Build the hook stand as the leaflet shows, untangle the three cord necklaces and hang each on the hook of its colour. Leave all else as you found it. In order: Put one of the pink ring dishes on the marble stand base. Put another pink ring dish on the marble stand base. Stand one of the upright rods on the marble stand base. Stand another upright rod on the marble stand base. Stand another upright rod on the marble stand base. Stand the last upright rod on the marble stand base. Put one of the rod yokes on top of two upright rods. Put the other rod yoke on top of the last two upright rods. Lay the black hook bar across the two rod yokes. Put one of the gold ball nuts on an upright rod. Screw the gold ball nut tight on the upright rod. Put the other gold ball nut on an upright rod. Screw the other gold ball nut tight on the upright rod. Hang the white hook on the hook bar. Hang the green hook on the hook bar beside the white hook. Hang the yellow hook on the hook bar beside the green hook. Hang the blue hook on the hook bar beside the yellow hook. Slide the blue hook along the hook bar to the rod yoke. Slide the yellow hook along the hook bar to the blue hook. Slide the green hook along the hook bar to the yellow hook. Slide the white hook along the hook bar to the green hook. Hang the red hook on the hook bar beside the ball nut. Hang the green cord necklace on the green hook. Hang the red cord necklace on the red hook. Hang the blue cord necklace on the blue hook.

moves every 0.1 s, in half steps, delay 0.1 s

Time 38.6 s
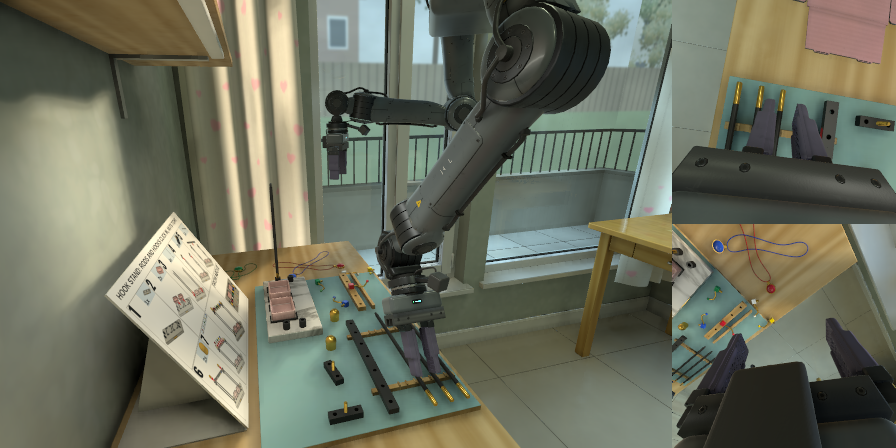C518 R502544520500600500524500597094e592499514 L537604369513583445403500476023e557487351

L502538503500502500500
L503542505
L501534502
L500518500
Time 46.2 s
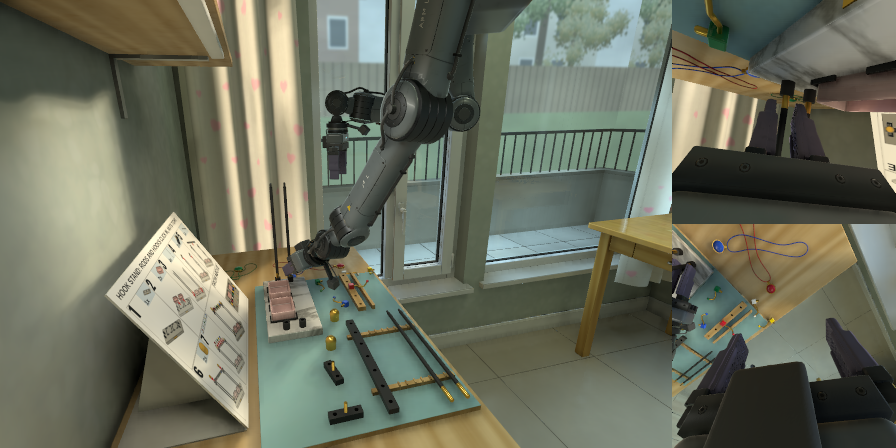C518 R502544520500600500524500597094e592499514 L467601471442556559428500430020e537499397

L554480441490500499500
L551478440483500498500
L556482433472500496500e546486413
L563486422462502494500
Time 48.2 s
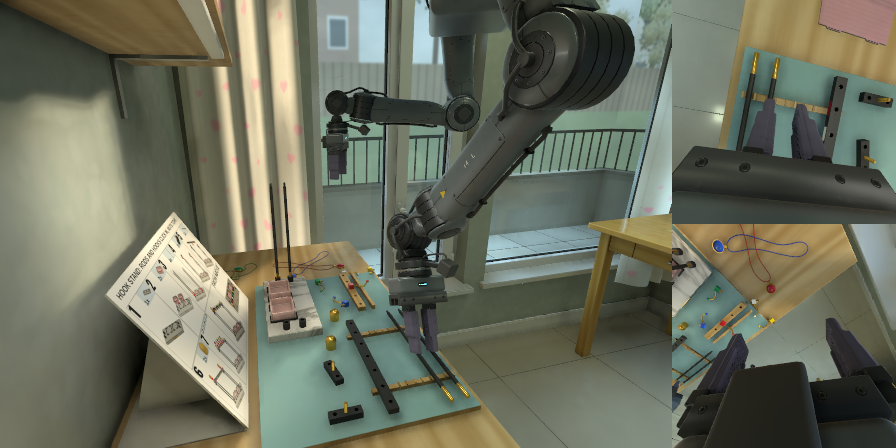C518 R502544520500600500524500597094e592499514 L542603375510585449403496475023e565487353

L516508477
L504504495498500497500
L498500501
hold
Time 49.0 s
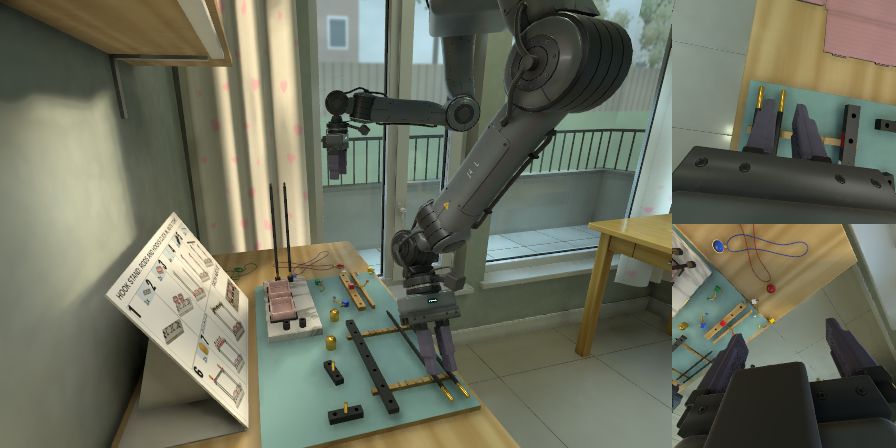C518 R502545520500600500524500597094e592499514 L545608371514582445403500476023e564489357

L499532503
L500520500
hold
hold
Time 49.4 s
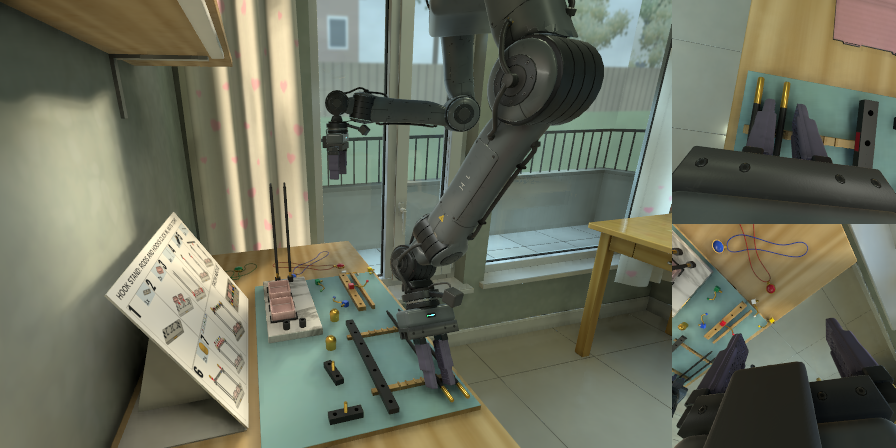C518 R502544520500600500524500597094e592499514 L545613371514582445403500476023e563491361

L500500500500502500477
hold
hold
hold
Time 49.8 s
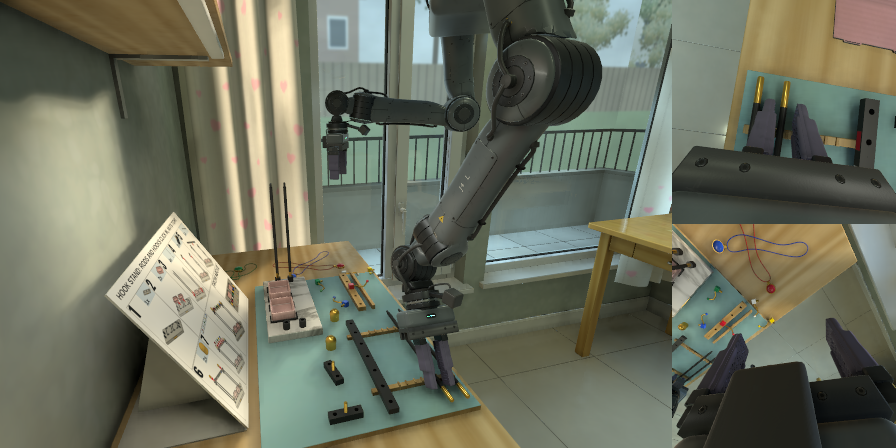C518 R502544520500600500524500597094e592499514 L545613371513582445403500476023e563491361

hold
hold
hold
hold
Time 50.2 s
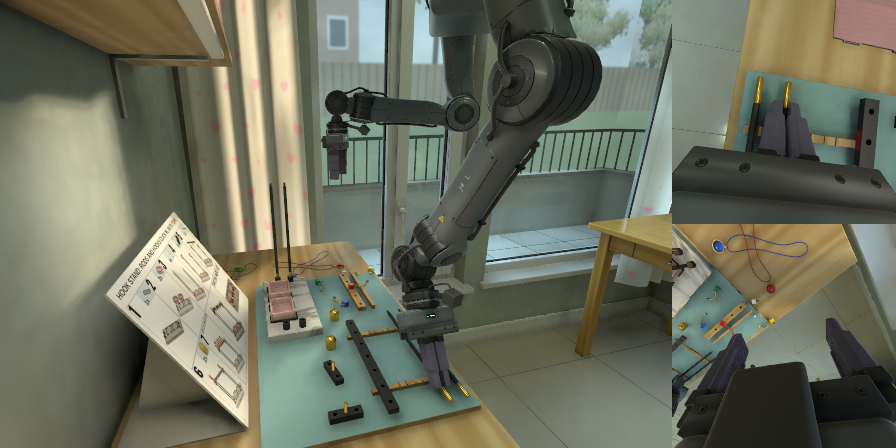C518 R502544520500600500524500597094e592499514 L545613371514582445403500476007e563491361

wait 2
L500474500
L498450501501498502500
L486448504506498506500
L471456510512496509500
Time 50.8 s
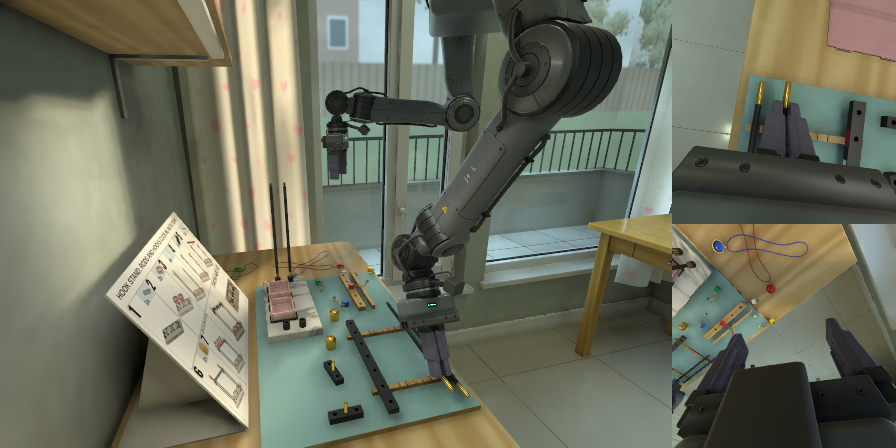C518 R502545520500600500524500597094e592499514 L544605372512584447403499476007e565487354

L450466522521492516500
L430472531529490522500
L412474540537488527500
L400472547544484532500
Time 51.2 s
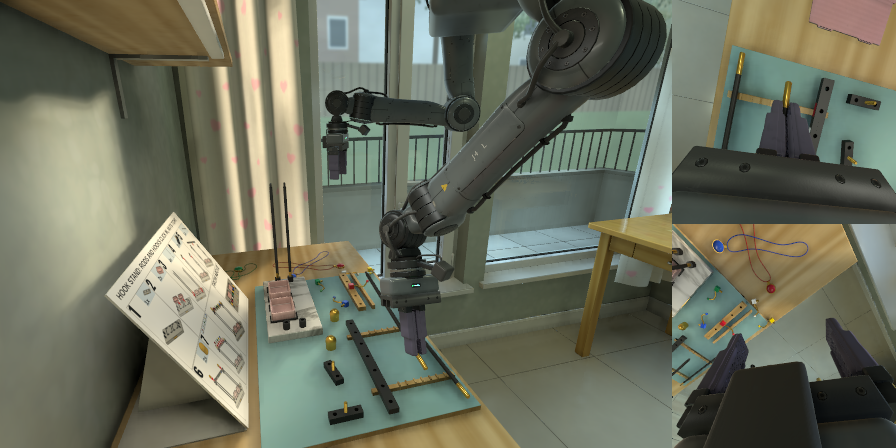C518 R502544520500600500524500597094e592499514 L529598378502594466406490467007e571483349

L399474549547484533500
L402478550549486532500
L406482553550488531500
L408484553552488530500
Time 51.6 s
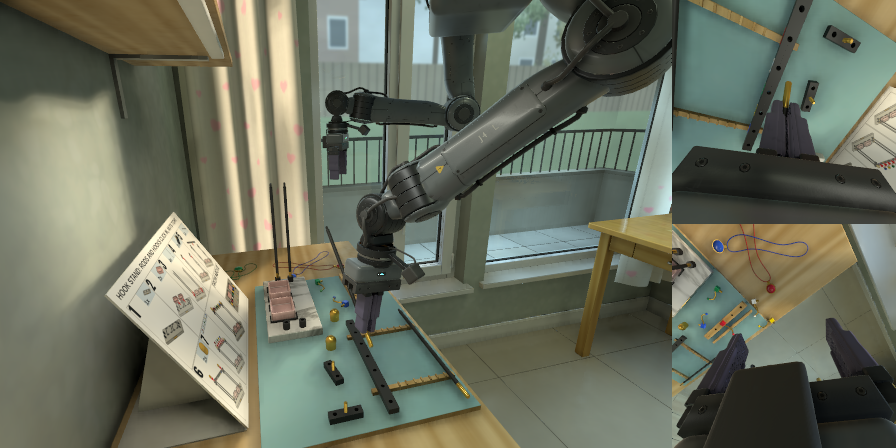C518 R502544520500600500524500597094e592499514 L507593390481598501414483452007e579482353

L413488553554488529500
L414492555554488529500
L415496556555488526500
L419500556554488524500
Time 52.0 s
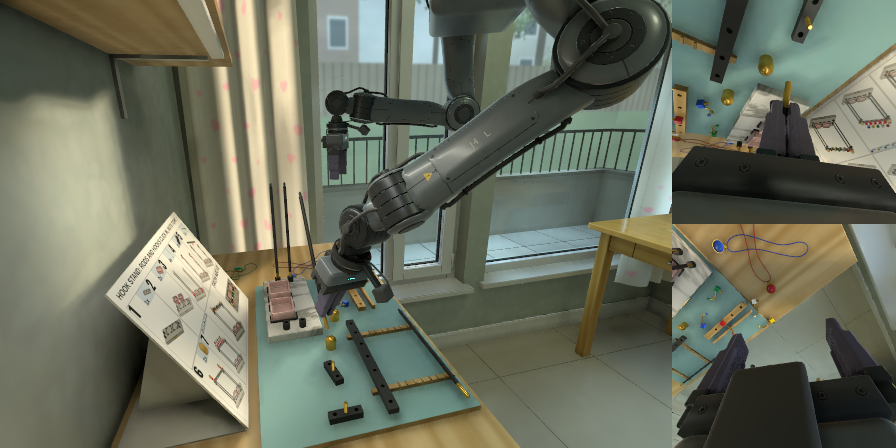C518 R502544520500600500524500597094e592499514 L486591403457582539423489437007e575487358

L425502550549490525500
L437504546545492522500
L450508534535492517500
L464512526522494510500
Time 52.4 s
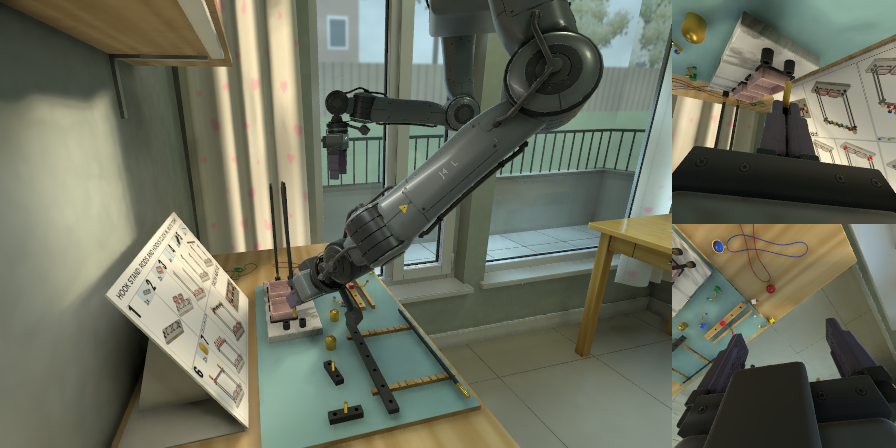C518 R502544520500600500524500597094e592499514 L474592411445561556428498431007e563493365

L476524519510498506500
L485530514504500502500
L492520507
L501508502500500500500
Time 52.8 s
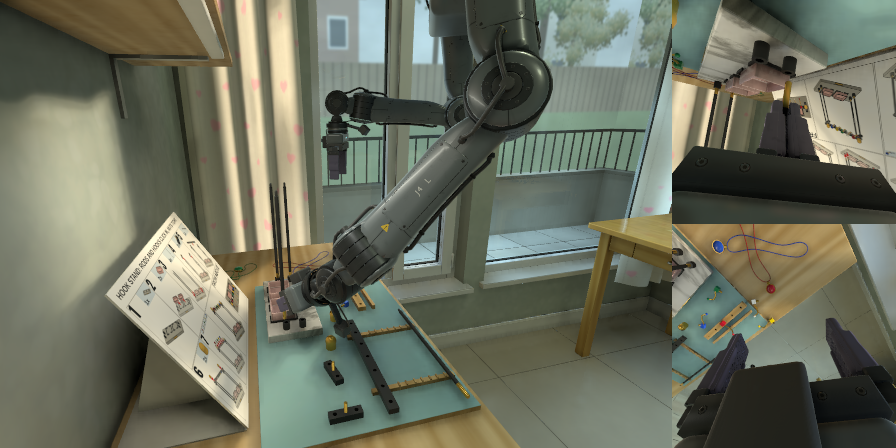C518 R502544520500600500524500597094e592499514 L470597414442556559428500430007e555496369

L502502499
hold
L500500500
L502504499
L503510501
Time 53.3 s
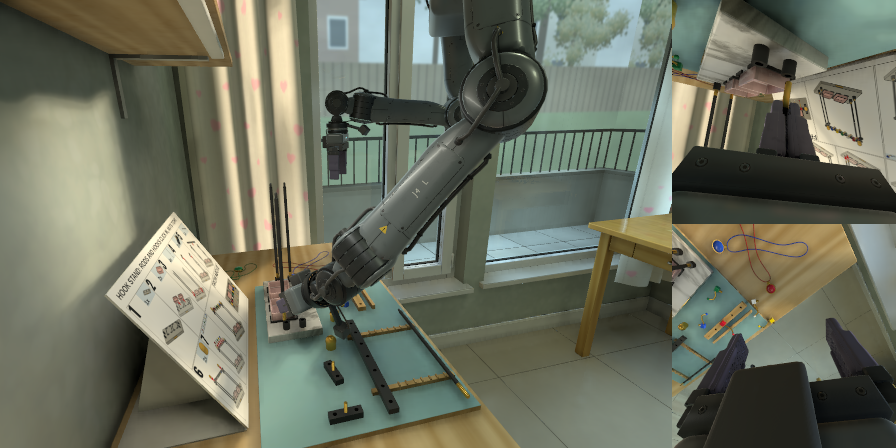C518 R502544520500600500524500597094e592499514 L471597414442556559428500430007e555496369

L501510502
L501510502
L500510500
L500514500
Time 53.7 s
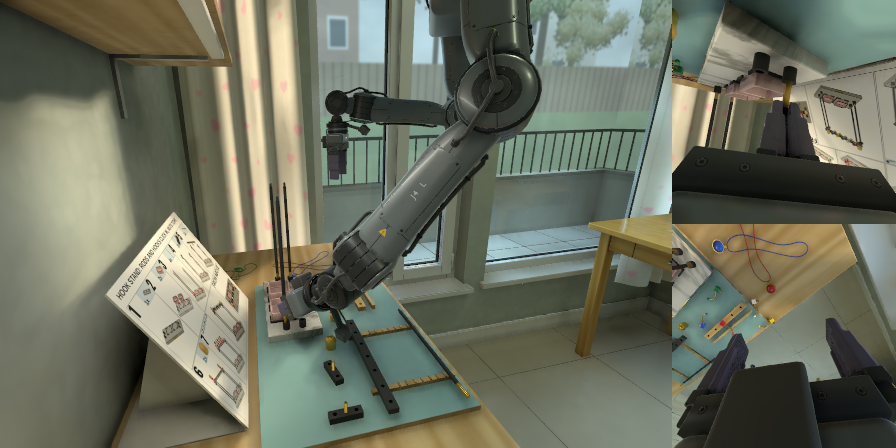C518 R502545519500600500524500597094e592499514 L471600414442557559428500430007e553496370

L498512501
L498512501
L500510500
L500510500
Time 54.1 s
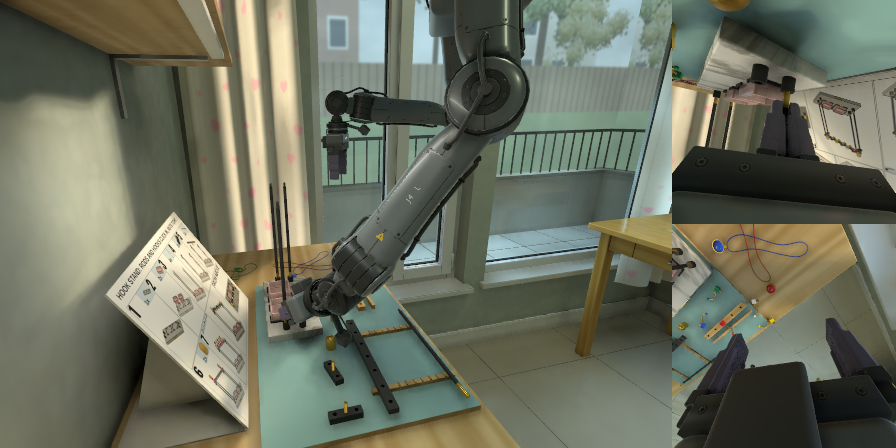C518 R502545520500600500524500597094e592499514 L471602414442556559428500430007e550497372

L500512500
L503516501
L501516502
hold
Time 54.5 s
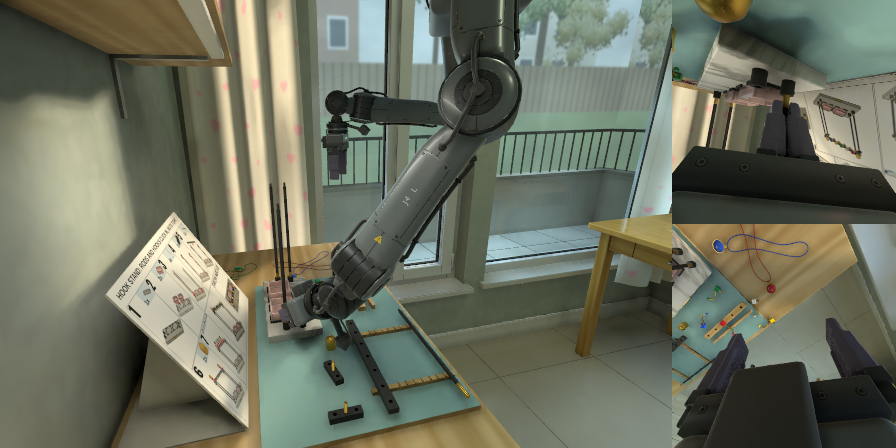C518 R502545519500600500524500597094e592499514 L471602414442555560428500430007e549497372

hold
L500508500
L500504500496498498513
L498502501
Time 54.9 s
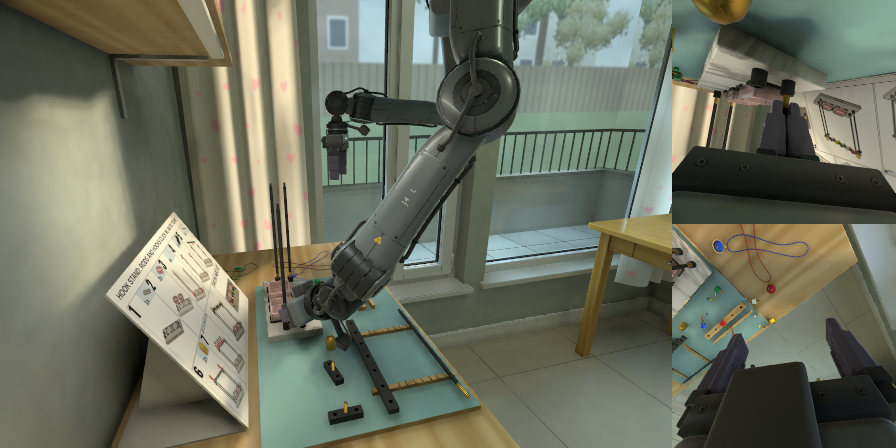C518 R502545520500600500524500597094e592499514 L471602414441555560428500430007e550497372

L498502501498500497500
hold
hold
hold
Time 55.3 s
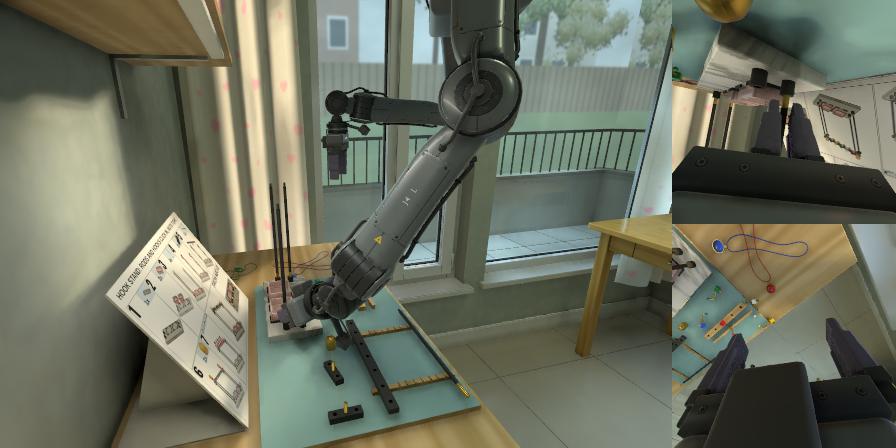C518 R502544520500600500524500597094e592499514 L471602414442556559428500430020e549497372

hold
hold
hold
L521488481
L542476461497500499503
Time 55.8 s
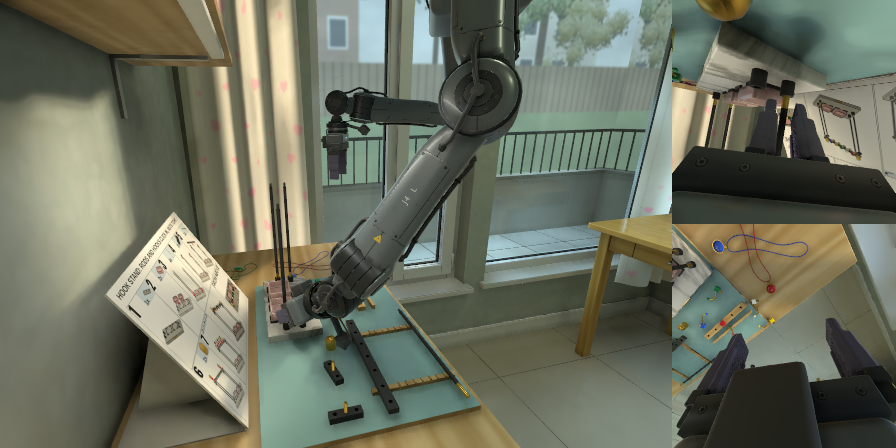C518 R502544520500600500524500597094e592499514 L472601413442556559428500430020e552496370

L558478452490502494500
L558484461483504491500
L569490467474508487500
L583494463465510483500
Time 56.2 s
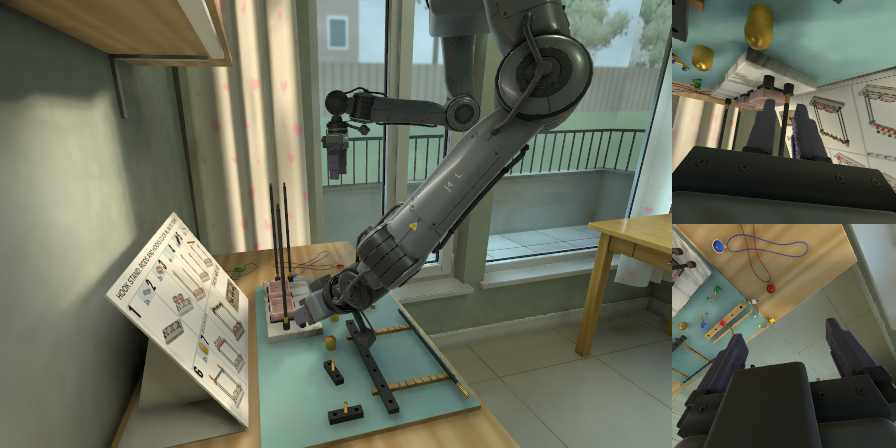C518 R502544520500600500524500597094e592499514 L486598403448567553426496433023e568491362

L595496461457512479500
L603498458451512475500
L604500460449512472500
L601504459449514472500
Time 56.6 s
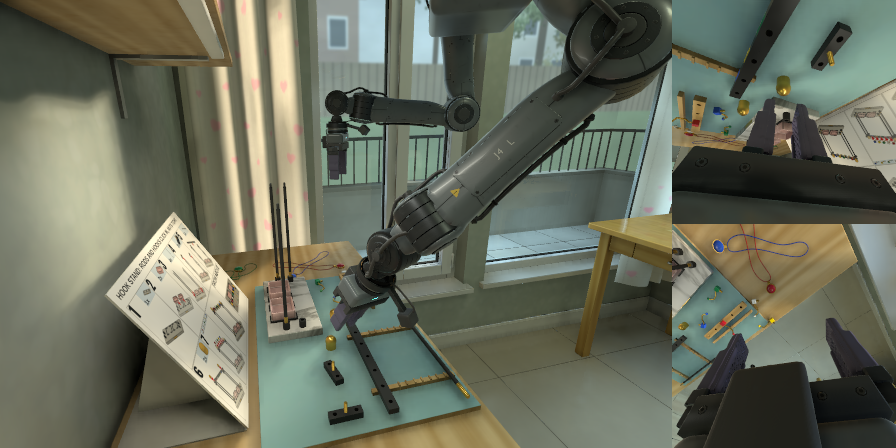C518 R502545520500600500524500597094e592499514 L508597394467590528419488443023e583482355

L597506460451514471500
L595508461450512469500
L591510461448514470500
L586514461451514471500
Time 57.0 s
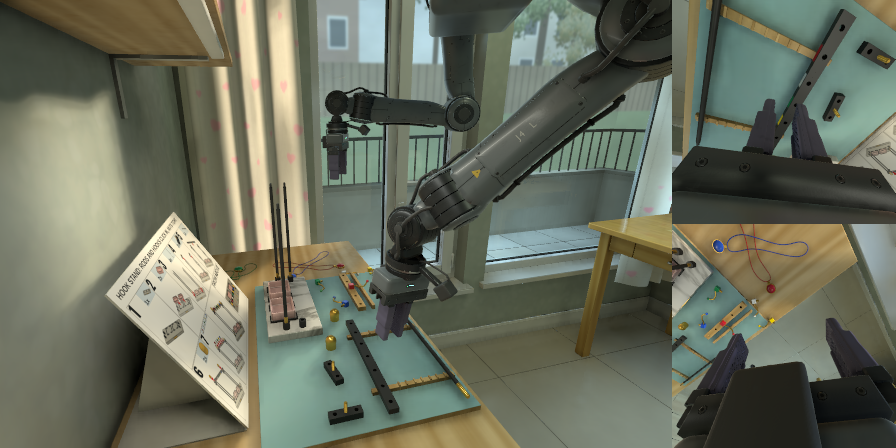C518 R502544520500600500524500597094e592499514 L529598386489599494411488457023e587478353

L582520457450514469500
L577522457450516469500
L566522462454514473500
L555520463461512476500
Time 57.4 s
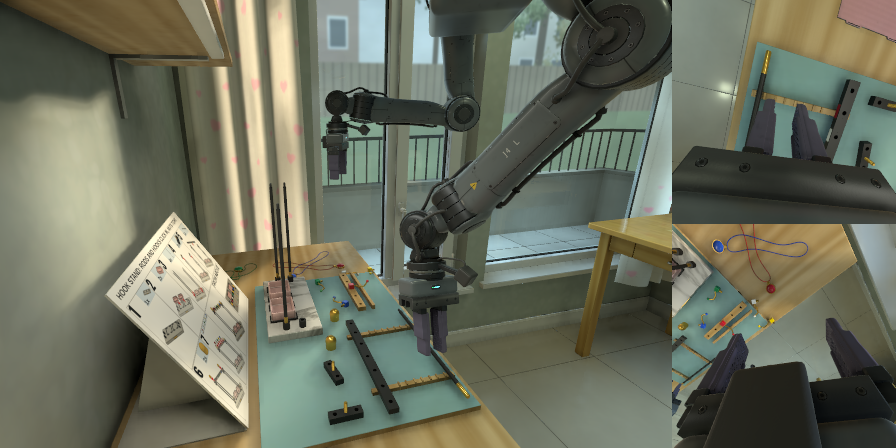C518 R502544520500600500524500597094e592499514 L547603376509589456404496472023e577484354

L538514473471510482500
L520508483481506488500
L509504492490502494500
hold
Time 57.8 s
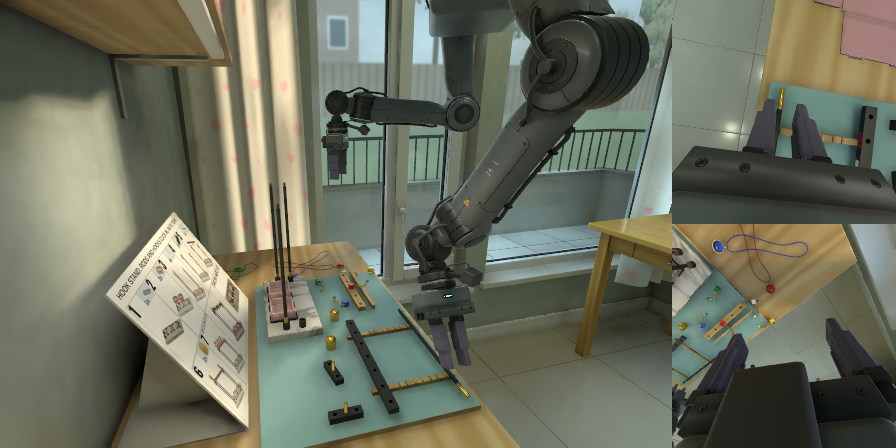C518 R502544520500600500524500597094e592499514 L552604373513582445403500476023e571488357

hold
hold
L500500500
L500504500
L502520499500502500500
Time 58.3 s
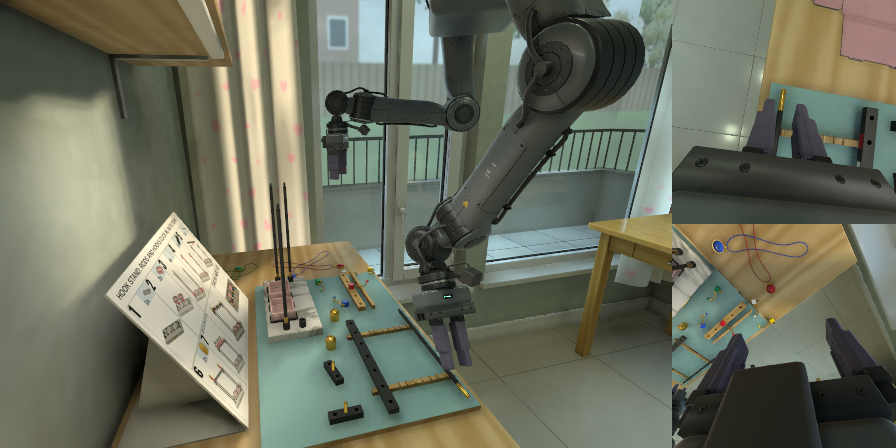C518 R502544520500600500524500597094e592499514 L552605373513582445403500476023e571488357

L501534502
L501538502
L501534502
L500520500
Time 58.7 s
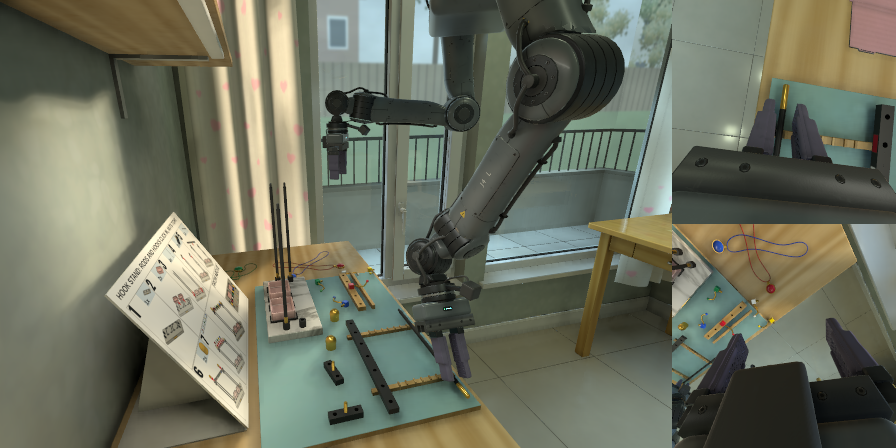C518 R502544520500600500524500597094e592499514 L552613373513582445403500476023e569491363

hold
hold
L503500501502500499477
hold
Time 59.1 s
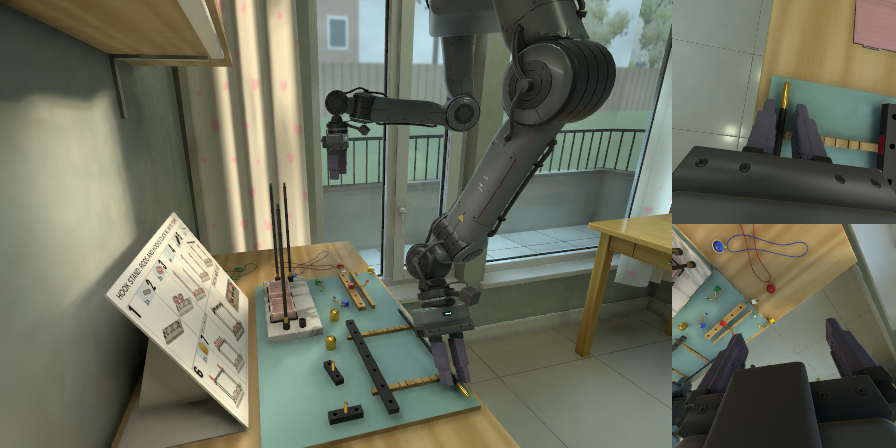C518 R502544520500600500524500597094e592499514 L552613373513583445403500476023e569491364

hold
hold
hold
hold
hold
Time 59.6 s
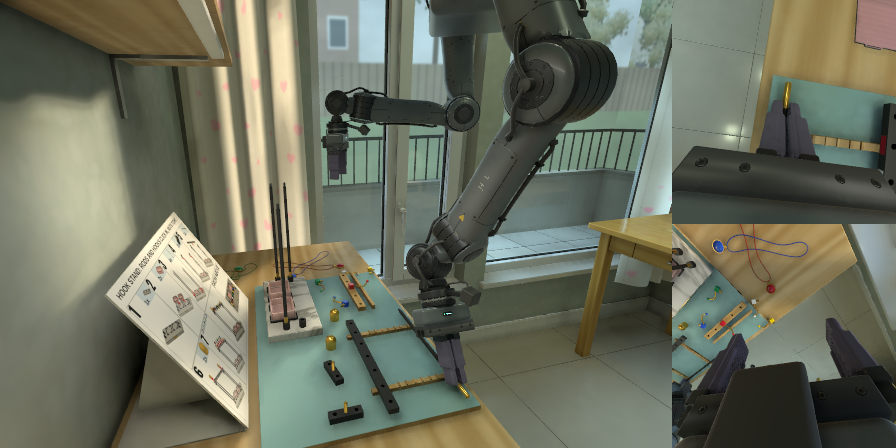C518 R502544520500600500524500597094e592499514 L552613373513583445403500476007e570491364

hold
L498476501
L496452500
L489450502503500505500
L480458509508498509500
